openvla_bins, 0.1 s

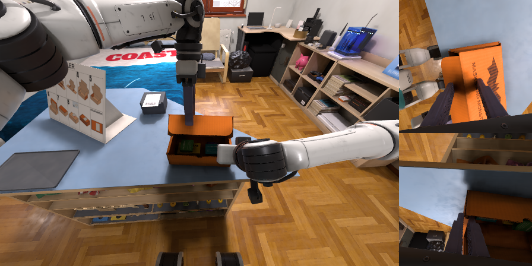R 114 67 491, 2 8 100, -100 -4 3, 9. L -30 -51 445, -1 85 52, 5 -52 85, 50. Base. Head 0 46. Camera 468, 0 -69 -72

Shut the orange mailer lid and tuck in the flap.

128 128 128 128 128 128 0 128 129 130 138 128 128 99 128 128 128 128 128
